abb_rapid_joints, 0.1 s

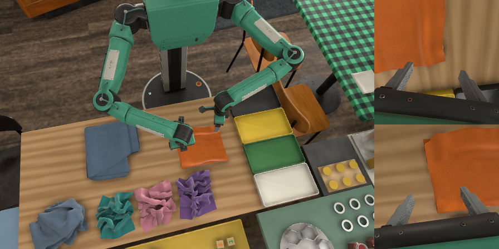R joints 71 27 -75 83 -102 97 -125, 634 -126 105, -11 0 -99, 1 100 0, 88. L joints 84 30 -97 104 -97 81 -35, 547 82 106, 1 -2 -100, -94 34 -1, 88. Torso joints 647. Base. Camera 1034 -239 1293, -39 13 -91, 25 97 3
T_ROB_R: MoveAbsJ [71.4,26.9,-75.2,83.4,-102.0,97.5,-125.4], vmax, fine, tool0;
T_ROB_R: g_MoveTo 87.9;
T_ROB_L: MoveAbsJ [84.4,30.1,-96.6,103.8,-97.3,80.9,-35.0], vmax, fine, tool0;
T_ROB_L: g_MoveTo 87.8;
Set_torso [647.5];
Set_base [0.0,0.0,0.0];

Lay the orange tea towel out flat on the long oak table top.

T_ROB_R: MoveAbsJ [72.1,24.6,-75.5,79.7,-101.8,97.9,-126.8], vmax, fine, tool0;
T_ROB_L: MoveAbsJ [83.6,30.1,-95.7,104.4,-98.1,80.2,-24.9], vmax, fine, tool0;
Set_base [-0.1,0.1,0.0];
